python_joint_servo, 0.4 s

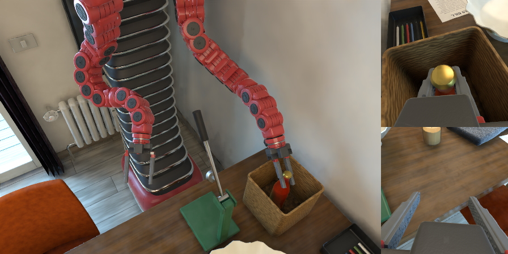R joints -16 -9 17 35 -21 -29 71, 487 -268 947, 67 -47 -57, -57 -82 0, 80. L joints -19 10 20 15 42 -16 -12, 784 186 967, 76 -13 -64, -17 -99 0, 25. Torso joints 842. Camera 1106 -394 1927, -57 33 -75, 50 86 -1
right.servo_j([-0.273, -0.157, 0.305, 0.603, -0.371, -0.507, 1.241])
right.gripper.move(0.080)
left.servo_j([-0.339, 0.176, 0.341, 0.265, 0.737, -0.271, -0.205])
left.gripper.move(0.025)
torso.move(0.842)

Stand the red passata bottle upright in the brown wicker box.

left.servo_j([-0.339, 0.176, 0.340, 0.264, 0.738, -0.271, -0.208])
left.gripper.move(0.048)
